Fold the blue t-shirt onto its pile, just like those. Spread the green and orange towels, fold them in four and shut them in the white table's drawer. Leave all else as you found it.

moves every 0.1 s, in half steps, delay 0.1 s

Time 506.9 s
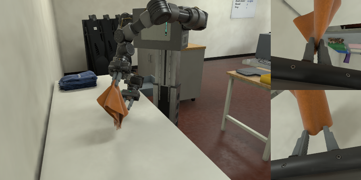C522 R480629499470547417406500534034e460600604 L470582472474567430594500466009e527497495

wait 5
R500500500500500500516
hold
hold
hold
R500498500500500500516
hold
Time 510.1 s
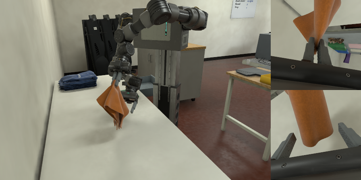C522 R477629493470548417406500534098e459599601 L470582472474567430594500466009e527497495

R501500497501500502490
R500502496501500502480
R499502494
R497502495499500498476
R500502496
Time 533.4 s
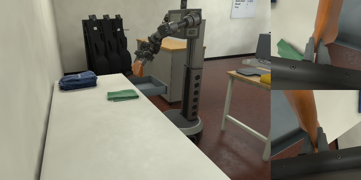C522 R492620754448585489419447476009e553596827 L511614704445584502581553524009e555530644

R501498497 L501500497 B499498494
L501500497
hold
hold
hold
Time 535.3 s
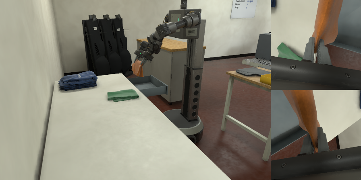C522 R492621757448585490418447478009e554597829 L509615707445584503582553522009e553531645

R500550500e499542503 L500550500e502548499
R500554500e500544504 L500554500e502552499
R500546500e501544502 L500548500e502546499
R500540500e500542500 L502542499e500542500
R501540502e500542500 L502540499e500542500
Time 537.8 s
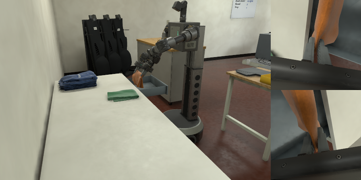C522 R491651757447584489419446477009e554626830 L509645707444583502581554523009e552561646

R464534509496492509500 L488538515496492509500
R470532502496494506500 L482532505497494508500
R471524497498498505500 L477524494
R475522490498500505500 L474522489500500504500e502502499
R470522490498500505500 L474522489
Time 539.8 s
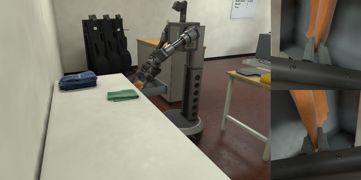C522 R493680761444581484424441473009e551622842 L515674713440580497576559527009e554581656

R519522506 L518520504499500498500e502512508
R520522508 L519520506
R518522509502500499500 L520520508502500499500
R517522507 L520520508502500499500
R518520504499500498500 L518520504
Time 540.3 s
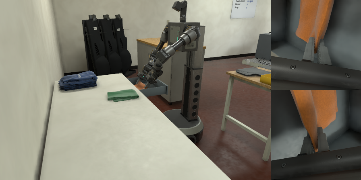C522 R498686763444581484423442473009e552623844 L520679714440580497577558527009e555584658

R513514503 L513514503
hold
hold
hold
hold
R504500503 L507506501
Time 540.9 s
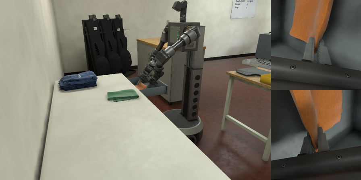C522 R500688764444581484423442473009e553623844 L522682715441580498577558527009e555586660

R506500504 L515512503
R509502504 L519514506
R509502504 L518512504500500500514
R506500504 L513508503e508512498
R504500503502500499514 L507504501500500500505e507508496
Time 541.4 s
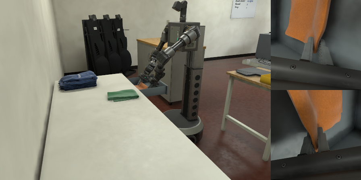C522 R502688765444581483423442473009e553623845 L526685716441580498577558528020e556588661

R504500500502500499509 L503500501
R504500498502500499519 L501498502500500500505
R502498499 L502498504
R504496500 L505496502
R513490504500500500497 L513492503
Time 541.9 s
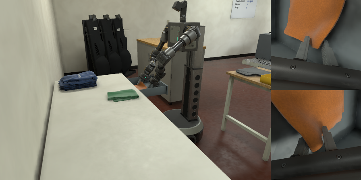C522 R503688765445582484423443472028e553623845 L526685717441580498577558528028e557589660

R524486508 L519486506
R530482510 L522482509
R531482511500500500506 L522482509500500500504
R528482511 L522486507
R527480509 L522486507
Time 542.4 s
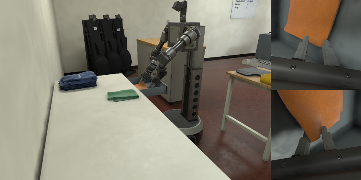C522 R509684767445582484423443472027e553622849 L532681718441581498577558528032e558590659

R522470507 L517478507
R516460505 L513468503
R514456506 L508464503
R515454503 L508462503
R515456503 L509462504
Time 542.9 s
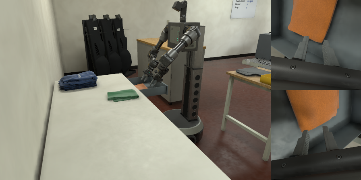C522 R514675769445582484423443472032e547618852 L535674720441581498577557527032e562592655

R511456503 L507460505
R504452503 L500454504500500500500
R497446499 L492446502
R495440498 L487440497e644604519
R492438497 L487436496e635590541
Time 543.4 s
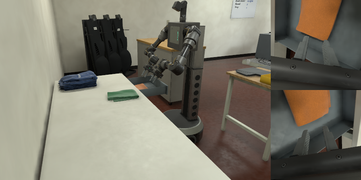C522 R516662769445582484423443472032e537610852 L535662720441581498578557527032e585609650

R489436497e478482496 L489434497e612574562
R489436497e478482491 L489432497e583558574
R492456497 L492452497e543532554
L495476498e510510520
R499498498
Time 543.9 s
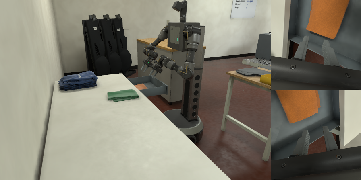C522 R514648769445582484423443472032e532606851 L534649719442581498578557527032e614628666

hold
hold
hold
hold
L499500503
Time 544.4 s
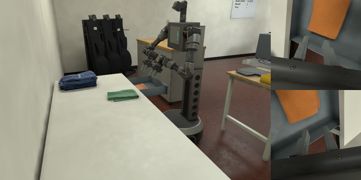C522 R513647769445582484423443472032e531606851 L533648719441581498577557527032e613628666

hold
hold
hold
R500498500 L501496502
R500490500e501490502 L500490500e501492502
R500478500e501476502 L500476500e499476498
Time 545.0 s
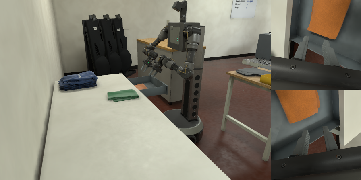C522 R513647769445582484423443472032e531606851 L533648719441581498577557527032e612628666

R500462500e498462501 L500462500e499462498
R500452500e498456501 L502452499e505462509
R502444499e496452500 L502446499e508464516
R503450501e498454501 L500450500e505460509
R500458500e501456502 L500456500e499456498
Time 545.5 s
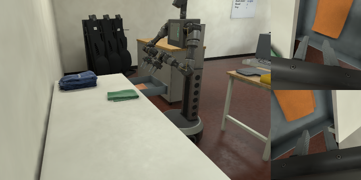C522 R513637768445582484423443472032e531596851 L533637719441581498577557528032e614620668

R498458501e501456502 L499456498e496456497
R499456498e500456500 L500456500e499456498
R500456500e500456500 L500456500e500456500
R500456500e500456500 L500456500e499456498
R500458500e500456500 L500458500e499458498
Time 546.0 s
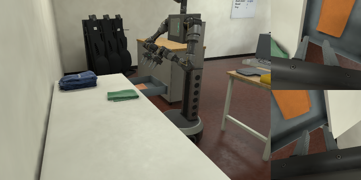C522 R513625768445582484423443472032e531585851 L533625719441581498577557527032e614609669

R500458500e500458500 L500460500e499456498
R500464500e503458501 L500464500e496454493
R500474500e505464502 L500474500e489452483
R502486499 L500486500e491472487
hold
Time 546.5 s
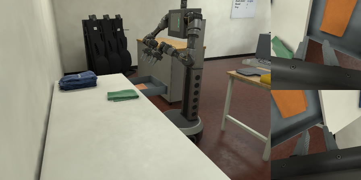C522 R513615769445582484423443472032e531574851 L533616719441581498577557528032e613596667

R500500500
hold
hold
hold
B500500503
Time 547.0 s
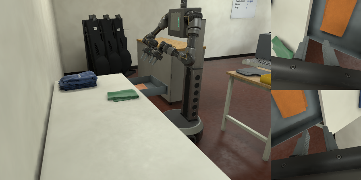C522 R513615769445582484423443472032e531573851 L533615719441581498577557528032e612596666

B500500510
B501500519
B502500527
L501500497 B502500535
B501500542
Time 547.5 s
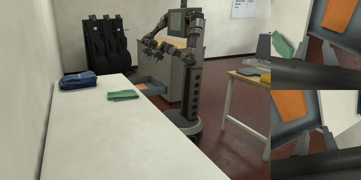C522 R513615761446582481425443467032e527573846 L536615713441581494575557532032e617596665

R501500497 B502500548
L502500499 B503500555
B503500561
R499500498 B502500566
L502500499 B503500570
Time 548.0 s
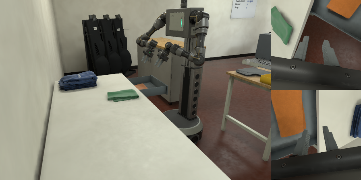C522 R515615737451582470433443453032e512573824 L547615695444581482567557547032e636596664

B503500575
B503500577
B504500581
B504500582
B504500583
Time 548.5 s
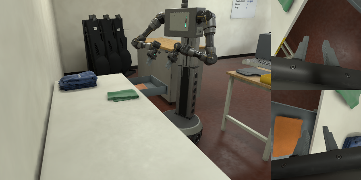C522 R527615705462582457449443435032e499573788 L570615674451581467551557564032e662596670

B504500583
B504500584
L502498499 B503500581
B503500580
B503500576
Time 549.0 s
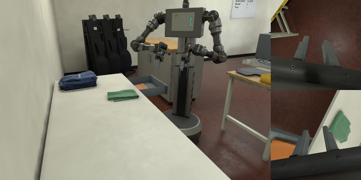C522 R549615676477582448472443423032e497573746 L599615659464581453529557577032e689596684

B504500573
L498500501 B504500569
B503500563
B502500557
B502500551
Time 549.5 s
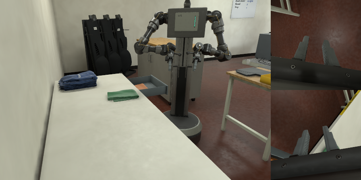C522 R573615657491582444493443418032e505573711 L626615654477581446508557582032e707596702

B502500544
B502500537
B502500530
L497500499 B501500522
R498500501 B501500513
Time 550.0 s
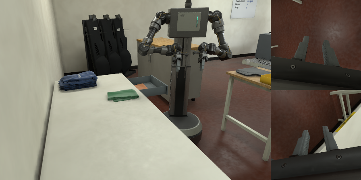C522 R589615650499582443505443418032e514573692 L642615655485581443496557582032e715596715

R496498502 B501500506
B503500501
B509500500
L499500498 B517500500
B524500502
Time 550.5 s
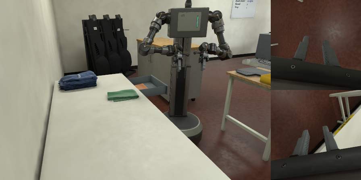C522 R590615648500582442506442418032e516573688 L643615653486580442495558582032e716596715

B531500503
B538500503
B544500503
B550500503
B555500504
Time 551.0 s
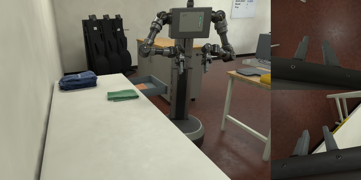C522 R590615627500582442506443418032e516573669 L643615633487581442494558582032e716596698

B559500504
B563500504
B566500503
B569501504
B571501504
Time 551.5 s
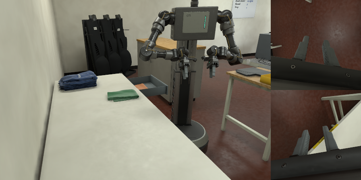C522 R592615593501582443507443418032e517573635 L645615599487581442493557582032e716596666

B572500502
B571500501
B572500504
B570500504
B568500503
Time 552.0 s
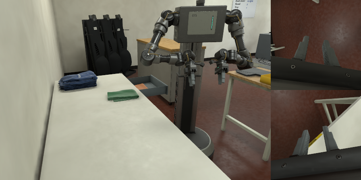C522 R594615553502582443508443418032e518573595 L646615560488581442492557582032e717596628

R501500502 B565500504
B561501504
B557500503
B552500501
B547500502
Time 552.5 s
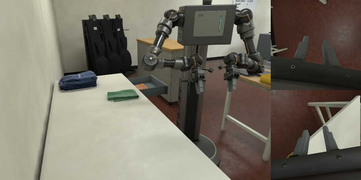C522 R596615519502582443509443418032e520573559 L648616526489581442491557582032e718596595

B541500503
B534500501
B528500501
B521500501
B514500501
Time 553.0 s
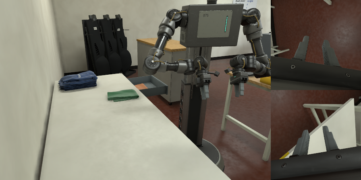C522 R597615499503582443510443418032e521573537 L650616507489581442490557581032e719596574

hold
B502500496
B503500489
B506500481
B509500473
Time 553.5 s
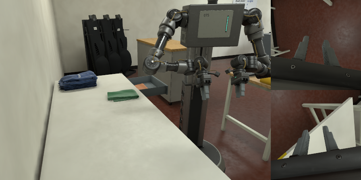C522 R596615498502582442509443419032e521573534 L648615504488580442492558581032e719596569

R497502495 L497502495 B512500465
B515500458
R498500501 B517499451
B519499444
B522499439
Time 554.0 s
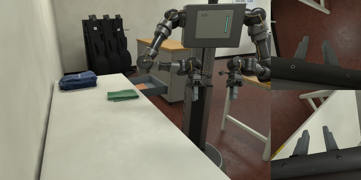C522 R578615495493582443496443418032e511573542 L631615494479581445504557582032e712596550

R497500499 L497500499 B524499435
B526499428
B527498424
B527498421
B528498420
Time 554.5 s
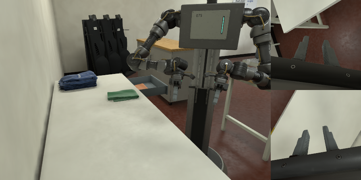C522 R549615498478582447474443422032e496573561 L599615483465581452526557578032e693596516

R499500503 B529498419
B529498418
B529498418
L498500501 B529498418
B529498419
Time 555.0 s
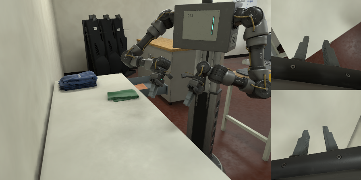C522 R517615511463582456452443434032e486573587 L561615481452581465548557566032e660596485

B528498423
B526498427
B524498431
B523498437
B521498442
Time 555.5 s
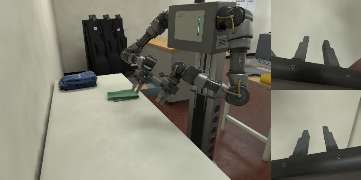C522 R492615532452582468435443450032e484573613 L526615491445581480565557550032e621596466

L502500499 B518499449
B516499455
B514499461
R502498499 B511499469
B509499477
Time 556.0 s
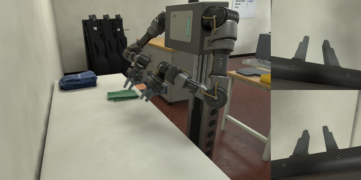C522 R480615547448582477427443462032e487573630 L506615501442581490573557538032e594596459

R502500499 B505499485
R503500496
L504498498
hold
hold
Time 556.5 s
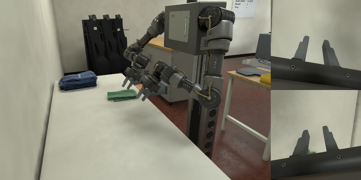C522 R478615550447582479426443465032e488573634 L503615503441581492574557535032e587596458

hold
R489518523504496491500 B500500500
R479536547508492485507
R475546565511492481500
R472546564510492484500
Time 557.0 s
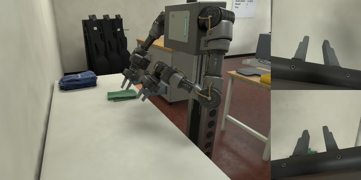C522 R476620556454587480423450460032e499582638 L502615503442581492574557535032e587596458

R470550565511492483500
R468552566513492482507
R469552567513492482500
R470552569513492482500
R471552571512490480500
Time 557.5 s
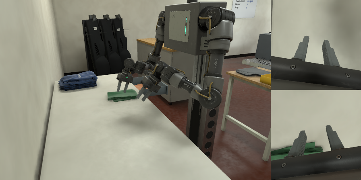C522 R468632573472595486420468449046e529598629 L503615503441581492574557535032e587596458

R471548571512490480510
R472548568514490479500
R469548567514490479500e489500474
R472546568512492480500e491500473
R476544568512492480500e486496482
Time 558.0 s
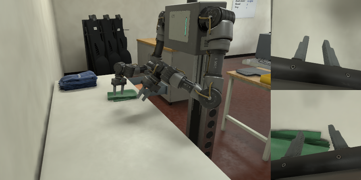C522 R461645591491599495421490440056e531600620 L503615503441581492574557535032e587596458

R486530552508492485500e484496490
R494512523e492498497
R498502505502500499500
R500500500
hold
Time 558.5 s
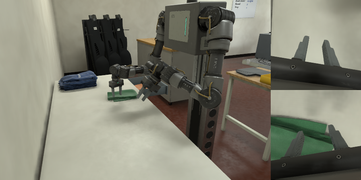C522 R458650600500600500423500436056e528599617 L503615503441581492574557535032e587596458

R497498499501500502500
R491496500503498505500
R478492500507494510500
R463486499512490514500
R447478493517484520500e481494516
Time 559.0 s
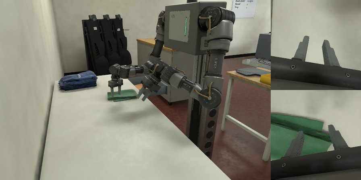C522 R455649600495600503425499434056e528599618 L503615503441581492574557535032e587596458

R434470484519480528500e480492522
R424464474518476536500e473490527
R420460458516470541500e469486532
R423456438514462545500e465482538
R436458418509456545500e463478541
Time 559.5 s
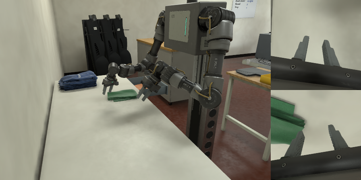C522 R436641592464592515443491419056e520596624 L503615503441581492574557535032e587596459

R453468403500456540500e461476542
R470478401490462532500e460472536
R482484408481472523500e458472528
R492490419475480513500e457470522
R502500429472486503500e455468518
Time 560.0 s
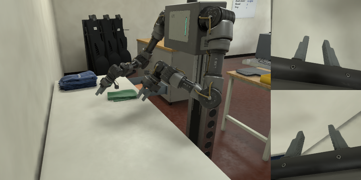C522 R427634569437577495475474407056e509589634 L503615503441581492574557535032e587595458

R510508441471488497500e455466518
R523518457474492489500e456464520
R532526475477496478500e456462520
R539532493481498472500e456458520
R545538513485502467500e459458521
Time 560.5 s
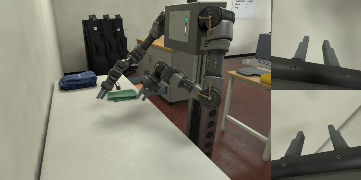C522 R432638557444579474478456413056e497580638 L503615503441581492574557535032e587596458

R550540533493508463500e463456519
R552540550498514461500e464458518
R551536564501518459500e468458516
R547532575507522461500e471460517
R544524583512524462500e474462515
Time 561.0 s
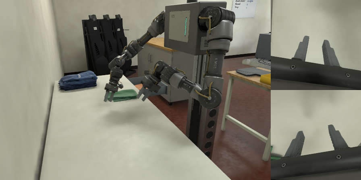C522 R445648569470592475455464418056e488569644 L503615503441581492574557535032e587596458

R543518584514526466500e478466514
R540510583516526469500e481468512
R535506577516524474500e485472510
R528502569515524477500e487476509
R523498558513520482500e489482505
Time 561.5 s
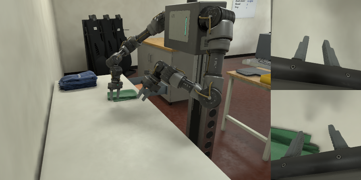C522 R455652590492599492431488429056e483561648 L503615503441581492574557535032e587595458

R516496545512516487500e491486505
R514498531509512491500e494490501
R507498514
R503498505
R501500502502500499500
